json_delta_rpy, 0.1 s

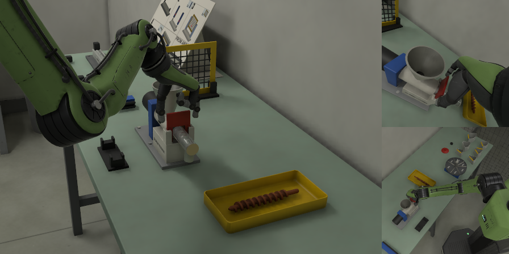R 471 -372 130, 0 2 -100, 67 -74 -2, 47, tips 14 4 124, 15 88 126, 6 44 65, -10 41 58. Camera -498 -746 615, 84 30 -45, 34 -94 1

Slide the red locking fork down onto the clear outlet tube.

{"arm": {"grip": 0.53, "middle": {"middle_x": 0.0, "middle_y": 0.4, "middle_z": 1.5}, "ring": {"ring_x": 0.0, "ring_y": -0.5, "ring_z": 2.0}}}
